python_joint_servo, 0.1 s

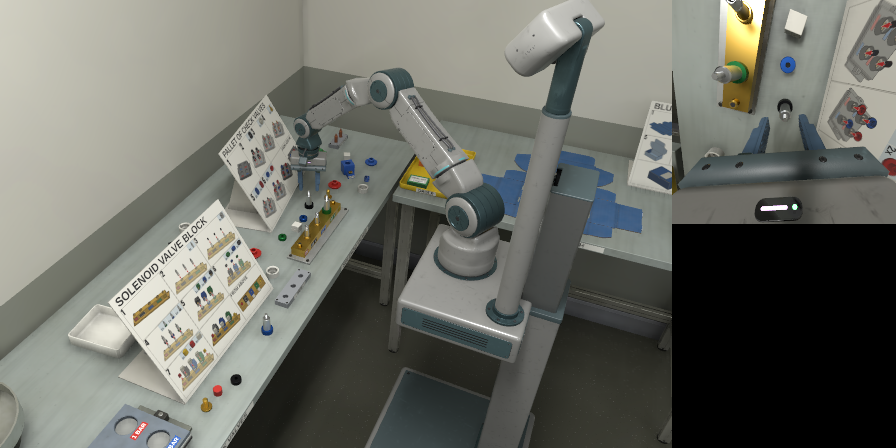R joints 27 52 11 80 -12 49 -124, 629 -210 82, 0 0 -100, 93 37 0, 42. Torso joints 611. Base. Camera -125 1231 1148, 33 -73 -60, -91 -42 1
arm.servo_j([0.475, 0.905, 0.195, 1.402, -0.205, 0.857, -2.165])
arm.gripper.move(0.042)
torso.move(0.611)
base.move(0.000, 0.000, 0.000)

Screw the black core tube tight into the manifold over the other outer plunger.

arm.servo_j([0.470, 0.953, 0.189, 1.396, -0.214, 0.814, -2.158])
